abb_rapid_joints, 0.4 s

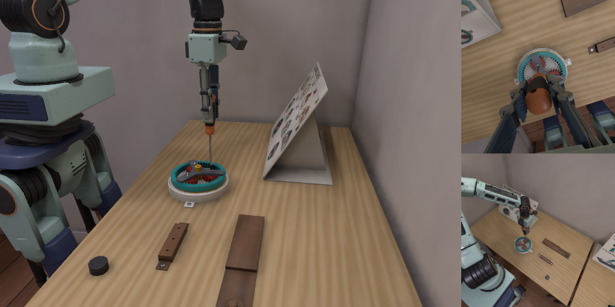R joints -70 55 -79 126 65 62 140, 403 63 219, 0 0 -100, -10 -99 0, 31. Torso joints 452. Base. Camera 600 -701 466, -17 89 -42, 98 19 -1
MoveAbsJ [-70.5,54.9,-79.1,126.1,64.9,62.3,139.9], vmax, fine, tool0;
g_MoveTo 31.4;
Set_torso [451.7];
Set_base [0.0,0.0,0.0];

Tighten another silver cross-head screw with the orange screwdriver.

MoveAbsJ [-68.2,46.2,-73.1,125.9,57.6,55.2,96.7], vmax, fine, tool0;
g_MoveTo 20.1;
Set_torso [449.3];
Set_base [-0.1,0.1,0.0];
